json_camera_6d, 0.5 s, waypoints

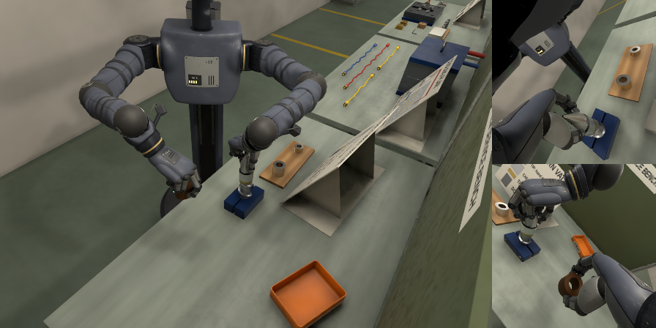R -163 65 871, -5 75 66, 95 23 -19, 34, tips 15 21 124, 24 70 125, 6 69 125, -10 43 56, -22 42 51. L 3 1 1003, -7 75 66, 35 64 -69, 29, tips 16 -24 124, 24 -68 125, 7 -68 125, -10 -43 56, -22 -42 51. Base. Camera 838, 5 -75 -66
{"right": {"position": [-0.163, 0.065, 0.871], "rotation": [0.299, -0.620, 0.726, 0.953, 0.234, -0.193], "gripper": 0.034, "thumb": [0.015, 0.021, 0.124], "index": [0.024, 0.070, 0.125], "middle": [0.006, 0.069, 0.125], "ring": [-0.010, 0.043, 0.056], "little": [-0.022, 0.042, 0.051]}, "left": {"position": [0.003, 0.001, 1.003], "rotation": [0.934, -0.182, 0.306, 0.349, 0.639, -0.685], "gripper": 0.029, "thumb": [0.016, -0.024, 0.124], "index": [0.024, -0.068, 0.125], "middle": [0.007, -0.068, 0.125], "ring": [-0.010, -0.043, 0.056], "little": [-0.022, -0.042, 0.051]}, "base": [0.000, 0.000, 0.000]}

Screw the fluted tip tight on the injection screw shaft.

{"right": {"position": [-0.164, 0.064, 0.871], "rotation": [0.299, -0.620, 0.726, 0.953, 0.234, -0.193], "gripper": 0.019, "thumb": [0.018, 0.051, 0.115], "index": [0.021, 0.054, 0.120], "middle": [0.006, 0.055, 0.119], "ring": [-0.010, 0.043, 0.055], "little": [-0.021, 0.041, 0.051]}, "left": {"position": [0.002, 0.000, 1.002], "rotation": [0.910, -0.234, 0.341, 0.410, 0.617, -0.672], "gripper": 0.040, "thumb": [0.016, -0.018, 0.124], "index": [0.024, -0.075, 0.125], "middle": [0.007, -0.075, 0.125], "ring": [-0.010, -0.043, 0.056], "little": [-0.021, -0.042, 0.051]}, "base": [0.000, 0.000, 0.000]}
